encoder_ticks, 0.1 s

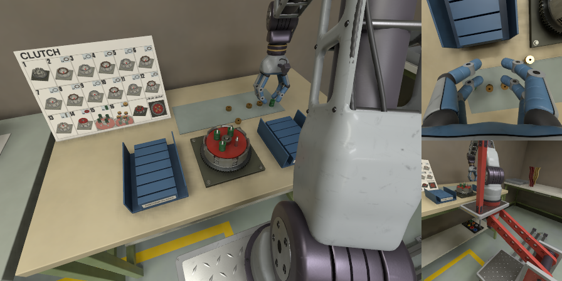R joints 24 34 96 -4 64 -103, 756 -228 961, -24 4 -97, 15 99 0, 33, tips 18 -25 146, 18 25 146, -18 25 147, -18 -25 147. Torso joints 406. Base. Head -19 49. Camera 287 165 1374, 62 -21 -76, -32 -95 0
2322,2434,3141,2003,2774,876,33,18,-25,146,18,25,146,-18,25,147,-18,-25,147,406,0,0,2048,1832,2607

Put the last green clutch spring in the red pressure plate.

2345,2501,3055,1985,2786,807,33,18,-24,146,18,24,146,-18,25,147,-18,-25,147,406,0,0,2048,1832,2607
